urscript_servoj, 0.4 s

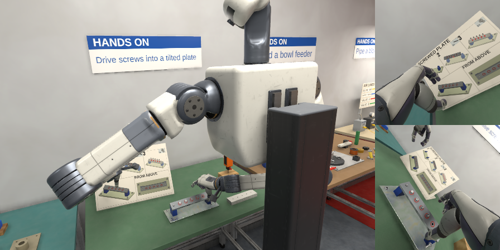R joints -8 15 -56 100 -61 -42 61, 385 28 102, 52 2 -85, 77 41 48, 60, tips 15 -4 125, 15 99 125, 6 44 75, -9 41 66, -21 39 59. L joints 5 62 -31 97 -1 -18 65, 559 397 195, 42 -3 -91, -90 7 -42, 50, tips 15 -14 124, 23 -79 126, 6 -79 125, -10 -40 66, -21 -39 59. Torso joints 930. Base. Camera -455 463 701, 88 -40 -26, -43 -90 -5
servoj([-0.1363, 0.2630, -0.9753, 1.7462, -1.0593, -0.7306, 1.0668]) # right
rq_move(95) # right
set_thumb([0.015, -0.004, 0.125]) # right
set_index([0.015, 0.099, 0.125]) # right
set_middle([0.006, 0.044, 0.075]) # right
set_ring([-0.009, 0.041, 0.066]) # right
set_little([-0.021, 0.039, 0.059]) # right
servoj([0.0796, 1.0793, -0.5469, 1.6926, -0.0192, -0.3191, 1.1313]) # left
rq_move(122) # left
set_thumb([0.015, -0.014, 0.124]) # left
set_index([0.023, -0.079, 0.126]) # left
set_middle([0.006, -0.079, 0.125]) # left
set_ring([-0.010, -0.040, 0.066]) # left
set_little([-0.021, -0.039, 0.059]) # left
set_torso([0.930])
set_base([0.000, 0.000, 0.0000])

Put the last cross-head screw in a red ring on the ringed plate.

servoj([-0.0723, 0.3549, -1.0280, 1.7906, -0.9067, -0.6738, 0.9003]) # right
rq_move(161) # right
set_thumb([0.015, 0.014, 0.125]) # right
set_index([0.015, 0.080, 0.125]) # right
set_middle([0.007, 0.043, 0.075]) # right
set_ring([-0.010, -0.040, 0.065]) # left
set_base([0.000, 0.000, 0.0003])
